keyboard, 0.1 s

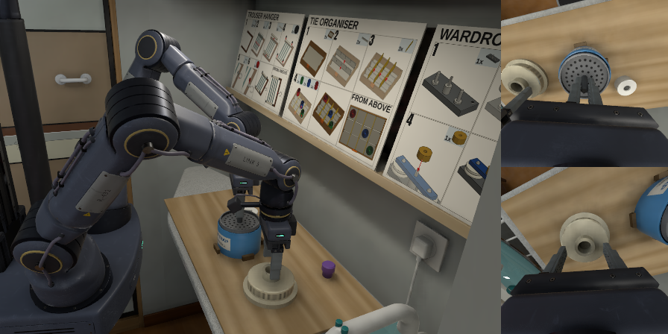R 68 523 695, 0 100 0, -14 0 99, 70. L -8 489 860, 0 100 0, -14 0 99, 12. Camera 1466, 2 39 92, 100 -4 0

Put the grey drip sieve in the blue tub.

L> f2 x12
